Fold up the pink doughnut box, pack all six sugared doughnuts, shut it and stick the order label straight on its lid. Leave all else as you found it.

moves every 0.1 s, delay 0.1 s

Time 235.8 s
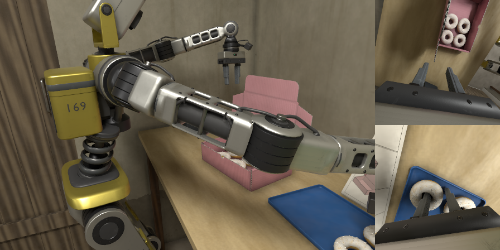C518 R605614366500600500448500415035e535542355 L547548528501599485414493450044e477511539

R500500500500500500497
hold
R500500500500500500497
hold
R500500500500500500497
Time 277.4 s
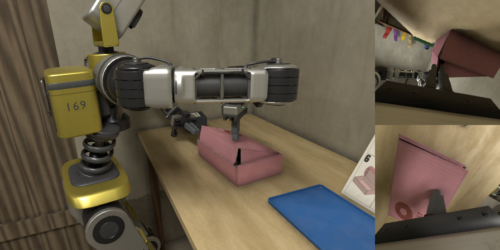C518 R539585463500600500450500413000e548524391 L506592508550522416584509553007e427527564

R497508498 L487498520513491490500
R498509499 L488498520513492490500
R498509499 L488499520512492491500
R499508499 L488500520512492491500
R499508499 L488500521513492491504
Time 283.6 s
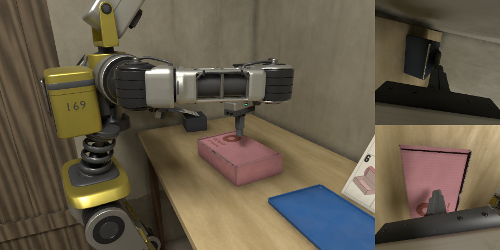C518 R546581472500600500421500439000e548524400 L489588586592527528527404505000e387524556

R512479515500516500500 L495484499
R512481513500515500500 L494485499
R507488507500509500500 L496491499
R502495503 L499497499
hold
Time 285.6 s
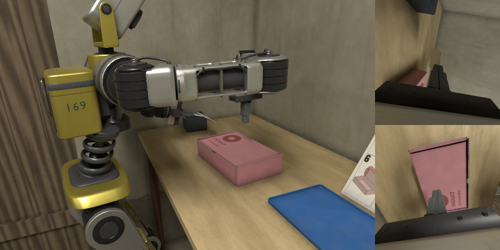C518 R550574477500600500410500456000e547520405 L510580531589526538525403508000e421538563

L523500461500497499500e557526489
L523501459e556527483
L522501459500498499500e553526478
L521501460500497500500
L521500461
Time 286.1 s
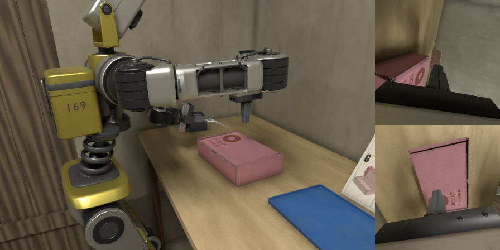C518 R550573477500600500410500456000e547519405 L521580509587525543523403509000e450552552

L520501460500498500500
L520502461
L520503461500499499500
L519505461e532510463
L519505461500499500500e530508462
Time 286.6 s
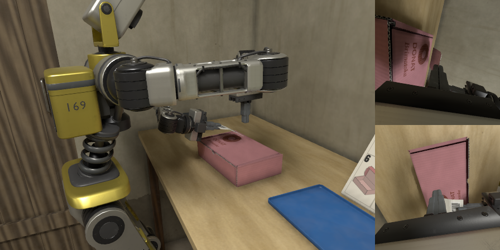C518 R550573477500600500410500456000e547519405 L531582487586524545522403510000e469561533

L519505460e526507461
L517505462500500500500
L511503476
hold
hold
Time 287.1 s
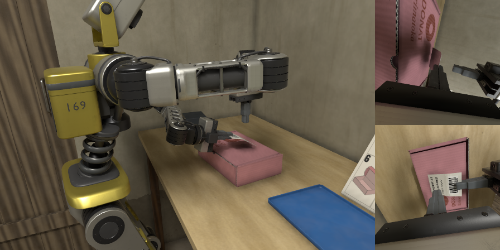C518 R550573477500600500410500456000e547519405 L537584472585524546522403509000e477563518

hold
R502506501 L502501502500499500500
R503512502 L504503503500497500500
R503515503 L504505502
R502515503 L502506501
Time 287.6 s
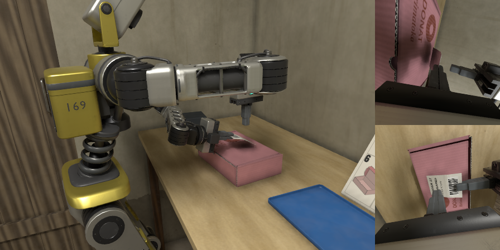C518 R551578477499600500410499456000e547521405 L538585473584524548522403510000e477564517

R502515503 L498509499
R502515503 L495512498
R502515503 L494513497
R502516503 L495512498
R503516503 L497511499
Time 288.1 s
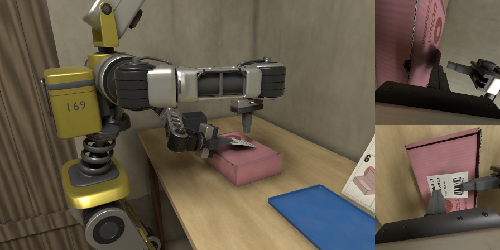C518 R553586479500600500410500456000e547525407 L536591473584524548522403510000e475566516

R503515502 L498509500
R502515503 L499508500
R502514503 L500507500
R501510501 L500504499
hold
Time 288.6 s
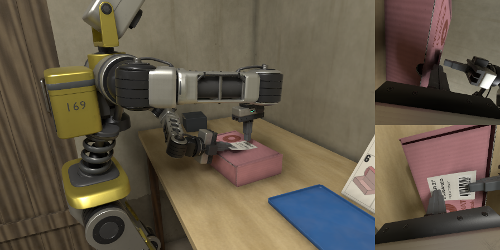C518 R554593480500600500410499456000e546529409 L536594473584524548522403510000e475568515

R500500500
hold
R500500500
R500505500
R500510500
R500511500
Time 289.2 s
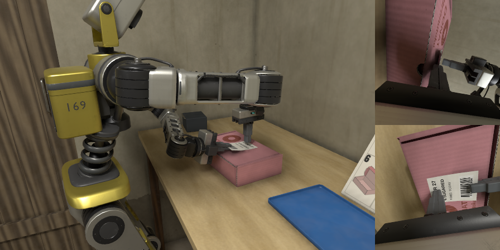C518 R554595480500600500410500456000e546530409 L536595472584524548522403510000e475568515

R500508500
R500505500
R500504501
hold
hold
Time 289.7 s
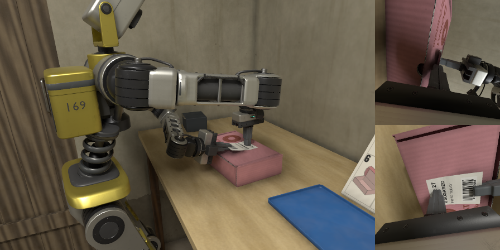C518 R554597480500600500410500456000e546531410 L536594472584524548522403510000e475568515

hold
R500499501
R499494500
R494489498
R488487494 L500500500
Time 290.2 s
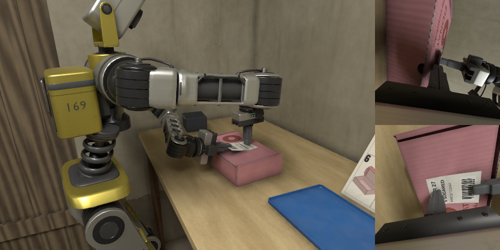C518 R553595480500600500410500456000e546530409 L536595472584524548522403510000e475568515

R484490491
R484494491 L499500499
R489497494 L498500499
L497500498
hold
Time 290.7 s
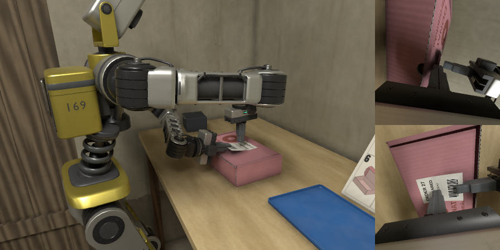C518 R546592477500600500410500456000e547529405 L535595472584524548522403510000e474568515

hold
hold
L500499500500500500514
L500498500500500500508
hold
L498500500
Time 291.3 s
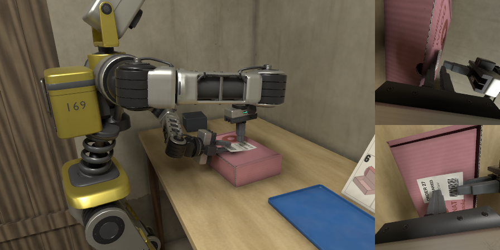C518 R546592477500600500410500456000e547529405 L535594472584524548522403510006e475568515

L494498497500500500503
L488496493500500500506
L482493488
L479492486e494511491
L485494491e492512493
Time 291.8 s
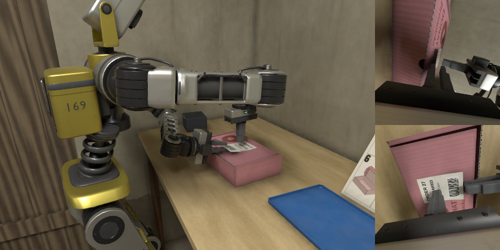C518 R546592477500600500410500456000e547529405 L529592468584524548522403510012e473570513

hold
hold
hold
L493494514500503500508
R500501500 L485489528500507500515
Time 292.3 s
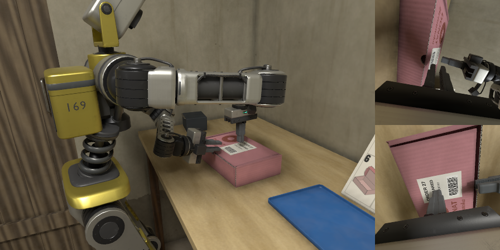C518 R546592477500600500410500456000e547529405 L526591467585524547522403510012e472571515

R497506499 L481486537500509500500
R494512497 L481486538499509501507
R496514497 L484487538499509501500
R498512499 L486490539500509501507
R500509500 L489491541500509500500
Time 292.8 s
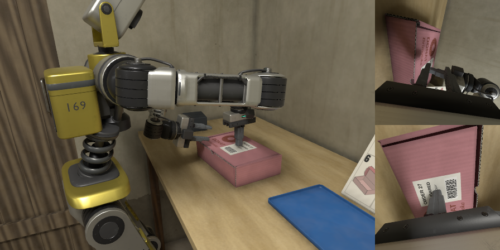C518 R545597476500600500410500456000e547531405 L518584487591526532525403507041e459558544

R500506500 L491492542499509500506
R500505500 L491493543499510501500
L491495543500510501507
L491496543500510501500
L492496542499510501506
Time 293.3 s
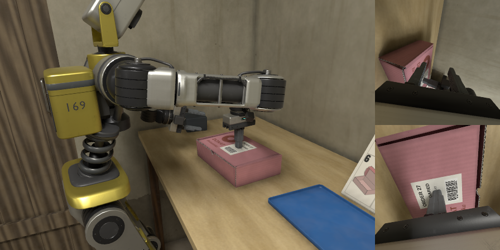C518 R545598476500600500410500456000e547531405 L513580510595527516527404503054e429536563

L492494541499510500500
L491494538499510500500
L493497524500506501500
L498499509
hold
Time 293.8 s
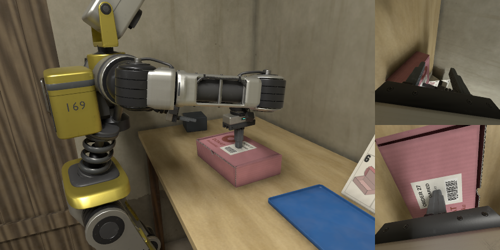C518 R545598476500600500410500456000e547531405 L510577528596527502527404500060e405527563

hold
hold
hold
R500499500
R498494499
R490491496
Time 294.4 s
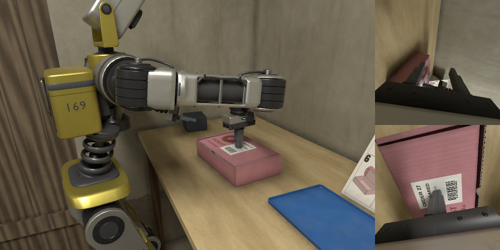C518 R545597476500600500410500456000e547531405 L510577528596528502528404500060e405527563

R483492492
R481498490
R483503492
R489508495
R497509498
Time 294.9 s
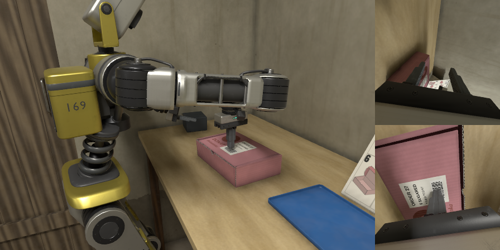C518 R536596473500600500410500456000e547531402 L510577528596528502528404500060e405527563

R500509500
R500507501
hold
R500506500500500500500
hold
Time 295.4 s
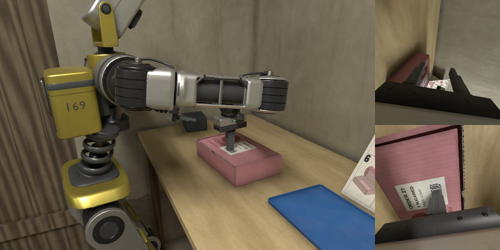C518 R536598472500600500410500456000e547532402 L510577527596528502528404500060e405527563

hold
hold
R499497500
R499487500500500501520
R496471499
R493461496500500500526
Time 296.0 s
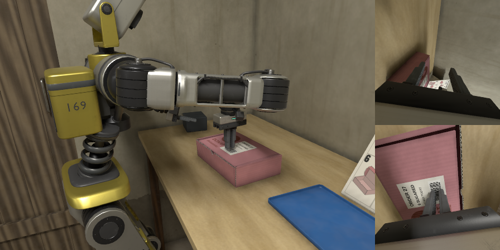C518 R535592472500600500410500456020e548529401 L510577528596528502528404500060e405527563

R488459494
R484462493500500500512
R480465492e500479499
R477467490499500500511
R475469488
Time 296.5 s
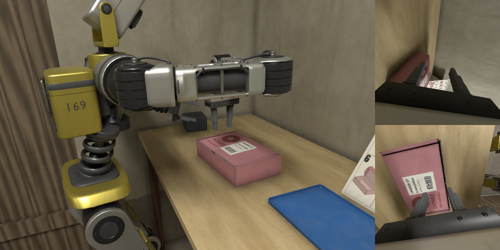C518 R526572468500600500410500456058e548518400 L510577528596528502528404500060e405527563

R474470487500500500512
R474470487
R476471489
R485482494
R495494498
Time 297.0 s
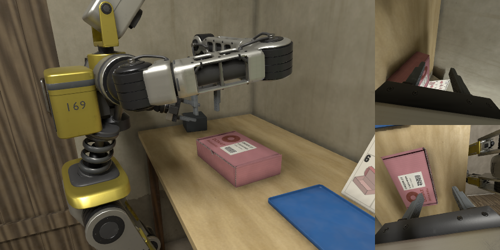C518 R514557463501600500410501456070e547510400 L510577528596528502528404500060e405527563

hold
hold
hold
hold
hold
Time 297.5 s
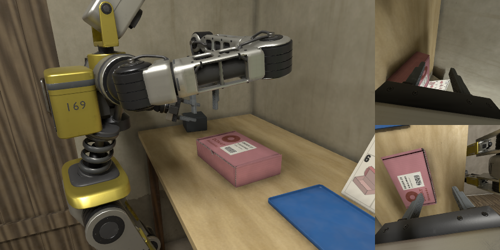C518 R514557463500600500410500456070e547510400 L510577528596528502528404500060e405527563

hold
hold
hold
hold
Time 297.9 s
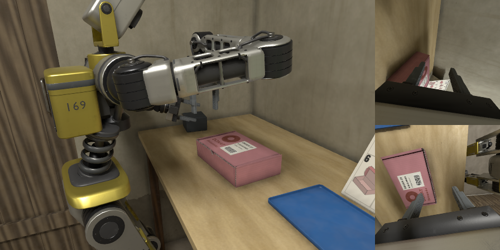C518 R514557463500600500410500456070e547511400 L510577528596528502528404500060e405527563

hold
hold
hold
hold
hold
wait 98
done
